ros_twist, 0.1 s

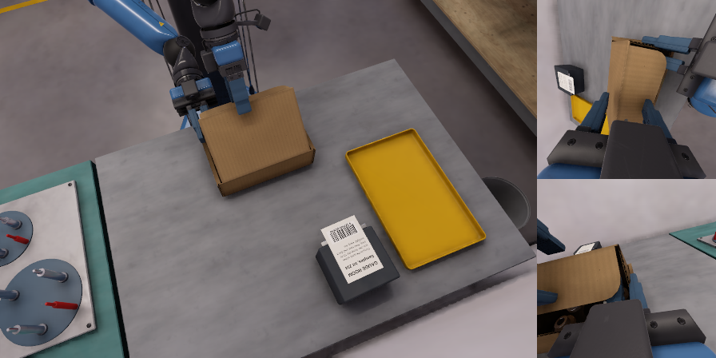R 462 -100 101, 98 -2 -17, -3 -100 -4, 14. L 454 -11 166, 50 0 -87, -87 0 -50, 61. Base. Camera 887 -84 724, -40 11 -91, 35 94 -4

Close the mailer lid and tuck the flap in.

right_twist: {linear: {x: -0.121, y: -0.032, z: 0.035}, angular: {x: -0.18, y: 0.25, z: -0.08}}
right_gripper: {position: 0.014}
left_twist: {linear: {x: 0.000, y: 0.000, z: 0.000}, angular: {x: 0.00, y: 0.00, z: 0.00}}
left_gripper: {position: 0.060}
cmd_vel: {linear: {x: 0.000, y: 0.000}, angular: {z: 0.00}}
